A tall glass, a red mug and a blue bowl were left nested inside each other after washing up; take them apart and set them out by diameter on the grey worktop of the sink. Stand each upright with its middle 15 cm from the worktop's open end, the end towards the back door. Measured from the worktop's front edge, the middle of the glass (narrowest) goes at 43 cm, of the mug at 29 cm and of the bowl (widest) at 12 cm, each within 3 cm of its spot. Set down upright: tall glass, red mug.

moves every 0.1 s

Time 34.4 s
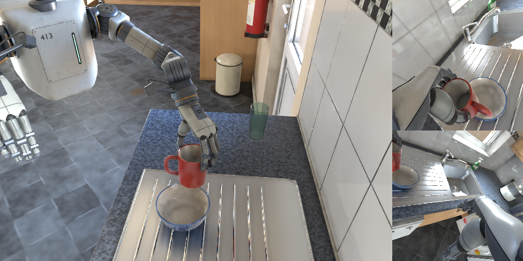C537 R403603380500600500564500423096t515488623i521606624m504606625r487607622l472604602e329591398 L492633399484597480424500565068t515494625i521411625m504410625r487415622l473416611e472607490

L509501531500493501500
L510501535501492500500e511505530
L510501538501492500500e511504533
L510502538500492501500e509504534
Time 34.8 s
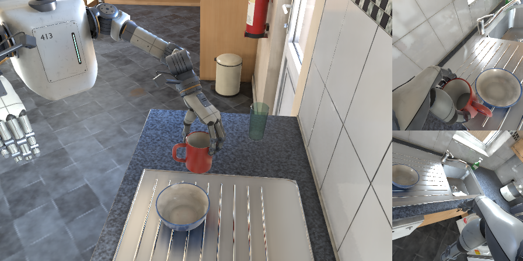C537 R403603380500600500564500423096t515488623i521606624m504606625r487607622l472604602e329591398 L497633414486597479417500556068t515494625i521411625m504410625r487415622l473416611e477610503

L509504538500492501500
L509504538501492500500
L510504537501492500500
L510504536500492500500
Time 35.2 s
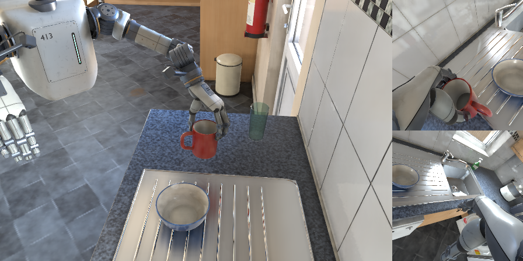C537 R403603380500600500564500423096t515488623i521606624m504606625r487607622l472604602e329591398 L501635429488597477411500546068t515494625i521411625m504410625r487415622l473416611e479612518

L509505535500492500500
L510505536501492501500
L510505537501492501500
L510504537500492500500
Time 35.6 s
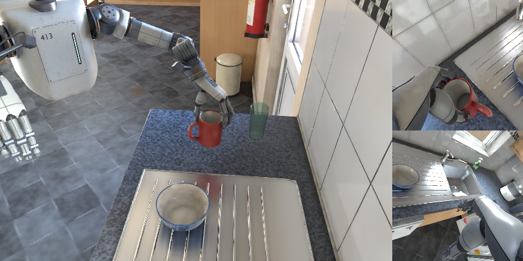C537 R403603380500600500564500423096t515488623i521606624m504606625r487607622l472604602e329591398 L506638447491597476406500533068t515494625i521411625m504410625r487415622l473415611e479611533

L511504537500492500500
L511504537500492500500
L510504536500492500500
L509505533501492500500
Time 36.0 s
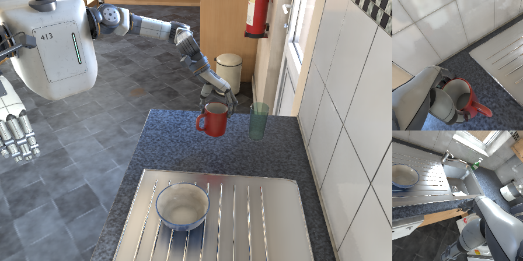C537 R403603380500600500564500423096t515488623i521606624m504606625r487607622l472604602e329591398 L510640461494597474403500523068t515494625i521411625m504410625r487415622l473415610e476605548

L509506529501493500500
L507509523500494500500
L506512517500496501500
L504513513501497500500
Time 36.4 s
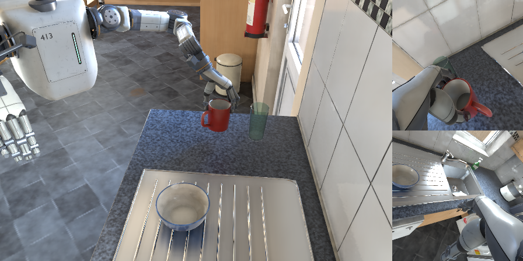C537 R403603380500600500564500423096t515488623i521606624m504606625r487607622l472604602e329591398 L514645473496597474401500512068t515494625i521411625m504410625r487415622l473415610e474598556

L503513510501498500500
L502514505500499500500t502467495r501504500l500498499
L501514501
L500511500
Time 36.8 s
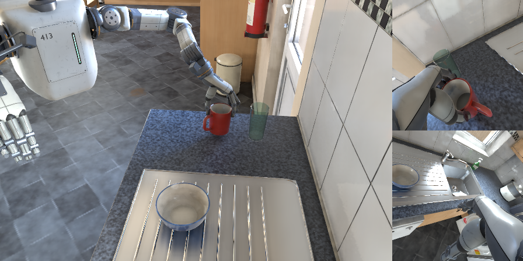C537 R403603380500600500564500423096t515488623i521606624m504606625r487607622l472604602e329591398 L515651476497597475401500510068t515494625i521411625m504410625r488415622l473416611e474598557

L499508500
L499504500
hold
hold
L500500500
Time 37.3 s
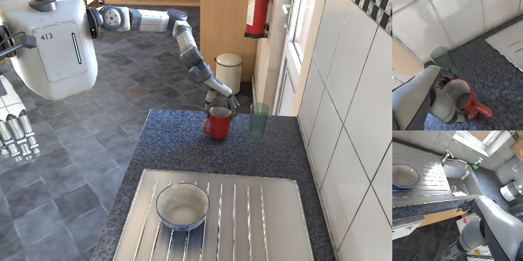C537 R403603380500600500564500423096t515488623i521606624m504606625r487607622l472604602e329591398 L515654476497597475401500510068t515494625i521411625m504410625r488415622l474416611e473599557

L501502500
L500504501
L500505501
L500505500
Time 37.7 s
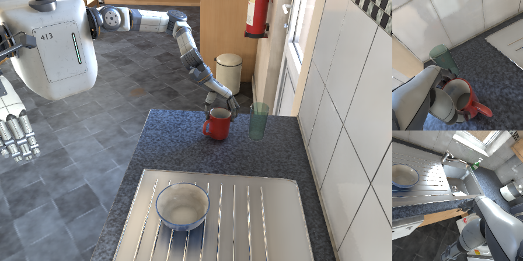C537 R403603380500600500564500423096t515488623i521606624m504606625r487607622l472604602e329591398 L515656476497597475401500510068t515494625i521411625m504410625r488415622l474416611e473599557

L499505500
L499504500
L500504501
hold
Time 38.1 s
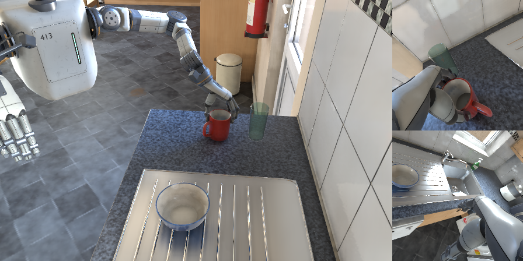C537 R403603380500600500564500423096t515488623i521606624m504606625r487607622l472604602e329591398 L515657476498597474401500511068t516494625i521411625m504410625r488415622l474416611e473600556

hold
Lt500475497i499514500m500508500r500503500l499497499
L500502502t500491500i500505500m500503500r500501500l500499500
Lt500501500i500499500m500499500r500499500
Lt500503500i500497500m500497500r500496500l500496499
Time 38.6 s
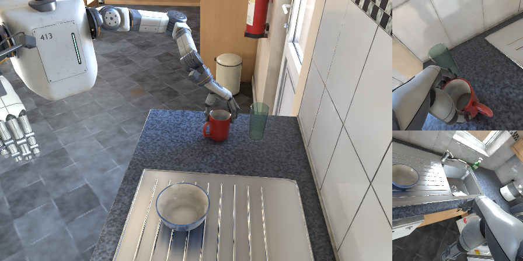C537 R403603380500600500564500423096t515488623i521606624m504606625r487607622l472604602e329591398 L515657476498597474401500511071t517496625i522410625m504409625r488415622l473416611e473600557

Lt500504500i500495500m500495500r500494500l500495499
Lt499515499i499487500m500485500r500485500l499485494
Lt499517497r500482500l500488495
Lt499510498i500493499l499487494
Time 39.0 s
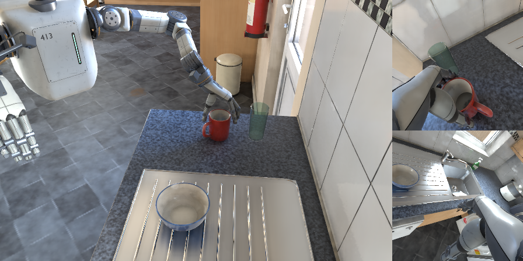C537 R403603380500600500564500423096t515488623i521606624m504606625r487607622l472604602e329591398 L515657476497597475401500510096t516511624i521397625m504396625r488399622l474406607e473600557

Li500498499l499491496
Lr500498500l498492496
hold
L500499500i500499500
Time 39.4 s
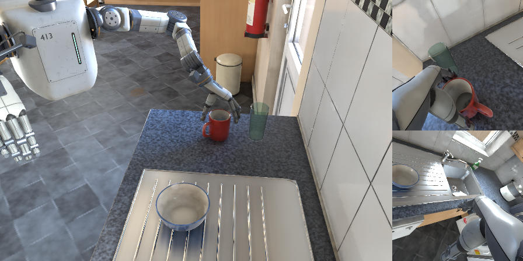C537 R403603380500600500564500423096t515488623i521606624m504606625r487607622l472604602e329591398 L515657476497597475401500510096t515513623i521395624m504394625r488393622l472396603e473600557

L500495500
L499489499
L498482499
L498476499
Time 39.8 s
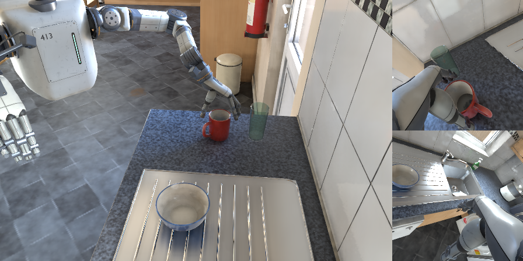C537 R403603380500600500564500423096t515488623i521606624m504606625r487607622l472604602e329591398 L515654476497597475401500510096t515513623i521394624m504394625r488393622l472396602e473598557

L499474499
L499475499
L500480500
L500485500
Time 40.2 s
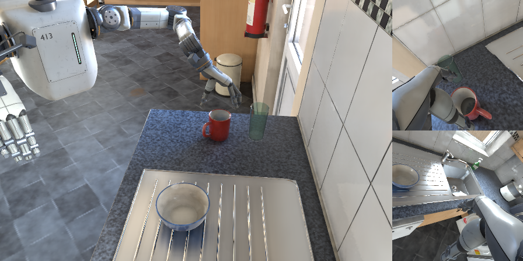C537 R403603380500600500564500423096t515488623i521606624m504606625r487607622l472604602e329591398 L514642476497597475401500510096t515513623i521394624m504394625r488393622l472396602e474595558

L500492500
hold
L500500500
hold
L500501499t500489501i500505501m500506500r500506500l500504502
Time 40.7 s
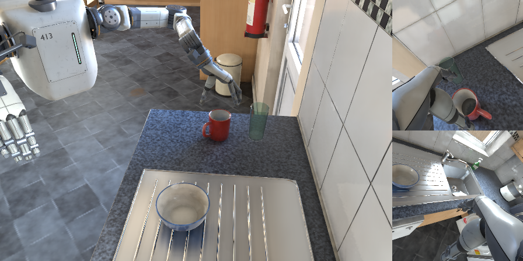C537 R403603380500600500564500423096t515488623i521606624m504606625r487607622l472604602e329591398 L514640476497597475401500510096t515513623i521394624m504394625r488393622l472396602e474594558

L499500496499499501500t500483501i500512501m500512500r500512500l501508504
L498500491498497501500t500485501i500514501m500512500r500511500e503508492
L497500486498495502500t500487500i500511500m500512500r500511500l500505502
L496501483498494503500t500487500i500511500m500512500r500511500l500507503
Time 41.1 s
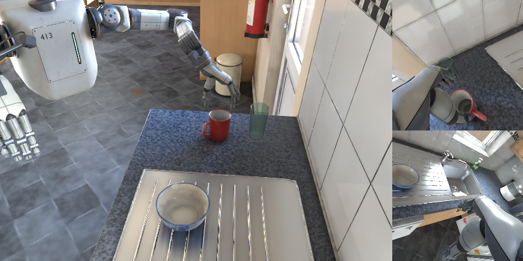C537 R403603380500600500564500423096t515488623i521606624m504606625r487607622l472604602e329591398 L513640472496596472400498506070t515494624i521410626m504408625r488407622l472404606e475598554

L496501479497493503500t500487500i500511500m500512500r500511500l500518503
L495500475496492504500t500488500i500511500m500512500r500511500l500518502
L494500470495491505500t500491500i500512500m500512500r500512500l500512500
L494500467495489505500t500501500i500504500m500505500r500508500l500503500
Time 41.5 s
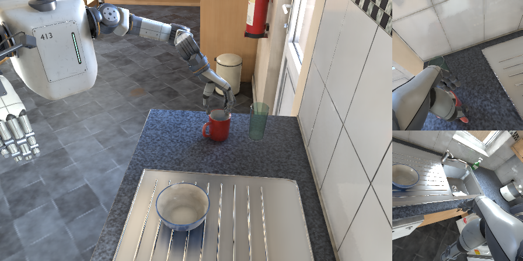C537 R403603380500600500564500423096t515488623i521606624m504606625r487607622l472604602e329591398 L511640461494594466401492494040t515479624i521424626m504424625r488422622l472423609e477609542

L492500465495488505500t500494499i500504499m500502500r500507500l500504500
L491500464494488505500t500498500i500504500m500505500r500505500l500504500
L491501464494488506500t500497500m500505500
L492501465494488506500t500495499i500504499m500502499
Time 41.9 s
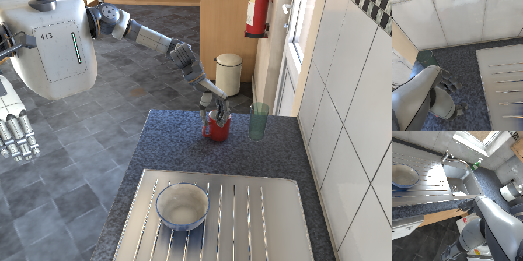C537 R403603380500600500564500423096t515488623i521606624m504606625r487607622l472604602e329591398 L507640445493590457404482477032t515476624i521430626m504430625r488429622l472427609e477616523

L493500464494488506500t501482496i500510498m500504499
L492500464494488505500t500497500i500503500m500501500
L492501463494488505500t500494499i500504500m500504500
L493501463494488506500t499510502i500495501m500499501
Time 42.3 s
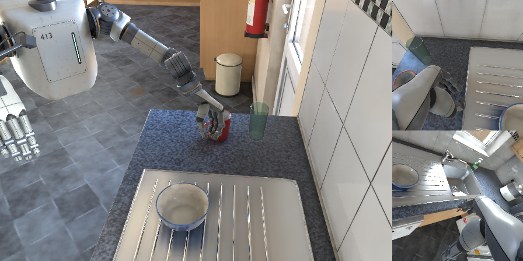C537 R403603380500600500564500423096t515488623i521606624m504606625r487607622l472604602e329591398 L504640431494586449411472464018t516467623i521436625m504432625r488430622l472428609e474618506

L493500464494488506500e491494464
L493499464494488506500
L493500465494488505500i500498500
L493502467495489504500
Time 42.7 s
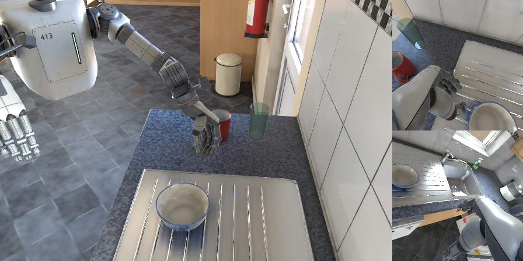C537 R403603380500600500564500423096t515488623i521606624m504606625r487607622l472604602e329591398 L501640412497580440423459450029t515475624i521431625m504431625r488430622l472428609e468615490

L494507473496490503500
L495511479497492503500
L495513484498494502500
L496514488499495500500
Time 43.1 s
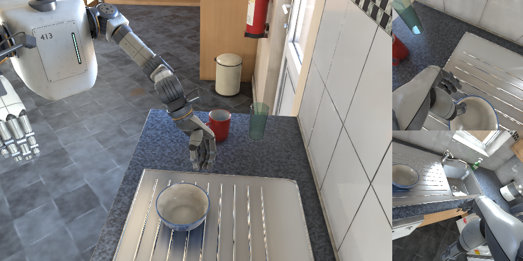C537 R403603380500600500564500423096t515488623i521606624m504606625r487607622l472604602e329591398 L498644402501577437432454443029t515475624i521431625m504431625r488430622l472428609e462613481

L497513492
L498511495500498500500
hold
hold
